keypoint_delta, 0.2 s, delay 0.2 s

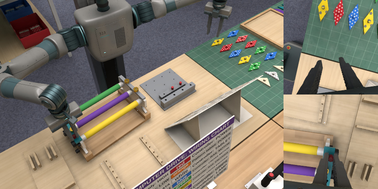R -336 875 530, 0 100 0, -79 0 -62, 12. L 356 842 1151, 0 100 0, 86 0 -51, 45. Base. Camera 1902, -4 76 65, 100 6 0

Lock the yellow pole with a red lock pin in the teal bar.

R500506500490500492509500507 L500500500 B500500500
